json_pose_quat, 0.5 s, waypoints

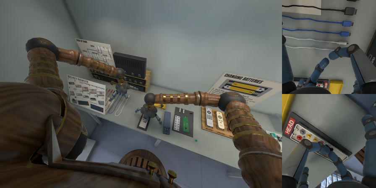R 462 91 53, 0 -1 -100, -99 15 0, 1, tips 0 -10 163, 121 0 174, 0 10 163, -121 0 174. L 594 383 78, -1 0 -100, 64 77 -1, 7, tips 0 13 163, 146 0 158, 0 -13 163, -146 0 158. Base. Head 20 52. Camera 109 30 840, 58 21 -79, 34 -94 0
{"right": {"position": [0.462, 0.091, 0.053], "rotation": [0.002, 0.653, -0.757, 0.001], "gripper": 0.001, "thumb": [0.000, -0.010, 0.163], "index": [0.121, 0.000, 0.174], "middle": [0.000, 0.010, 0.163], "ring": [-0.121, 0.000, 0.174]}, "left": {"position": [0.594, 0.383, 0.078], "rotation": [0.003, -0.342, -0.940, 0.002], "gripper": 0.007, "thumb": [0.000, 0.013, 0.163], "index": [0.146, 0.000, 0.158], "middle": [0.000, -0.013, 0.163], "ring": [-0.146, 0.000, 0.158]}, "base": [0.000, 0.000, 0.000], "head": [0.349, 0.900]}

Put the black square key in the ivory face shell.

{"right": {"position": [0.465, 0.103, 0.031], "rotation": [-0.001, 0.640, -0.769, 0.003], "gripper": 0.000, "thumb": [0.000, -0.007, 0.161], "middle": [0.000, 0.005, 0.159]}, "left": {"rotation": [0.000, -0.341, -0.940, 0.004], "middle": [0.000, -0.014, 0.163], "ring": [-0.144, 0.000, 0.159]}, "head": [0.347, 0.900]}
